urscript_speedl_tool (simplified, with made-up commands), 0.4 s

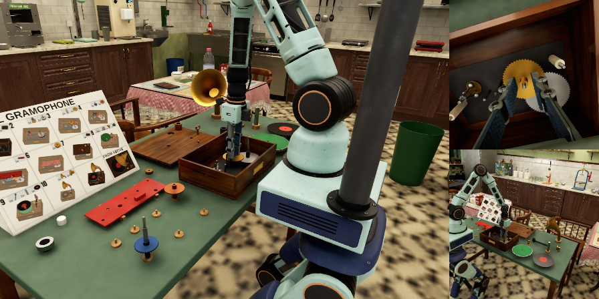R 47 466 988, 0 100 0, 53 0 85, 28. Base. Camera 530, 1 42 91, 100 -3 0

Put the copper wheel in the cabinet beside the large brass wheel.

speedl(in_tool([0.002, -0.002, -0.125, 0.00, 0.00, 0.00]), a=5)
rq_move(193)
set_base([0.000, 0.000, 0.000])
